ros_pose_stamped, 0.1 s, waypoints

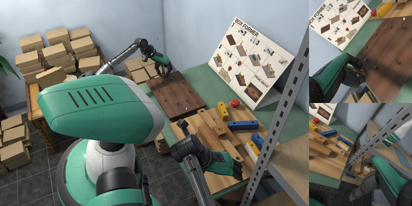R 380 -105 1005, 0 0 -100, 100 0 0, 96, tips 15 -12 123, 21 106 124, 4 106 125, -13 107 122, -28 104 102. L 368 616 846, -1 0 -100, -98 19 1, 16, tips 16 -31 124, 24 -61 125, 6 -62 125, -10 -43 56, -22 -42 51. Base. Camera 165 -477 1743, 9 70 -71, 98 -20 -8
right_pose: {position: {x: 0.3804, y: -0.1047, z: 1.0053}, orientation: {x: -0.707, y: -0.707, z: 0.000, w: 0.000}}
right_gripper: {position: 0.0960}
right_thumb: {thumb_x: 0.0149, thumb_y: -0.0120, thumb_z: 0.1231}
right_index: {index_x: 0.0211, index_y: 0.1057, index_z: 0.1242}
right_middle: {middle_x: 0.0040, middle_y: 0.1062, middle_z: 0.1253}
right_ring: {ring_x: -0.0125, ring_y: 0.1067, ring_z: 0.1216}
right_little: {little_x: -0.0282, little_y: 0.1044, little_z: 0.1022}
left_pose: {position: {x: 0.3678, y: 0.6156, z: 0.8464}, orientation: {x: 0.634, y: -0.773, z: -0.005, w: 0.003}}
left_gripper: {position: 0.0158}
left_thumb: {thumb_x: 0.0162, thumb_y: -0.0308, thumb_z: 0.1239}
left_index: {index_x: 0.0241, index_y: -0.0608, index_z: 0.1247}
left_middle: {middle_x: 0.0059, middle_y: -0.0625, middle_z: 0.1254}
left_ring: {ring_x: -0.0102, ring_y: -0.0433, ring_z: 0.0559}
left_little: {little_x: -0.0219, little_y: -0.0417, little_z: 0.0510}
base: {forward: 0.0000, left: 0.0000, turn_left: 0.000}

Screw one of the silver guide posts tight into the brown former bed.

right_pose: {position: {x: 0.3816, y: -0.1039, z: 1.0059}, orientation: {x: -0.707, y: -0.707, z: 0.000, w: 0.000}}
right_index: {index_x: 0.0211, index_y: 0.1056, index_z: 0.1243}
right_ring: {ring_x: -0.0126, ring_y: 0.1067, ring_z: 0.1216}
left_pose: {position: {x: 0.3684, y: 0.6162, z: 0.8451}, orientation: {x: 0.321, y: -0.947, z: 0.001, w: 0.003}}
left_gripper: {position: 0.0008}
left_thumb: {thumb_x: 0.0152, thumb_y: -0.0508, thumb_z: 0.1169}
left_index: {index_x: 0.0219, index_y: -0.0524, index_z: 0.1221}
left_middle: {middle_x: 0.0053, middle_y: -0.0517, middle_z: 0.1207}
left_ring: {ring_x: -0.0102, ring_y: -0.0437, ring_z: 0.0552}
left_little: {little_x: -0.0215, little_y: -0.0417, little_z: 0.0510}
base: {forward: 0.0003, left: 0.0007, turn_left: 0.000}
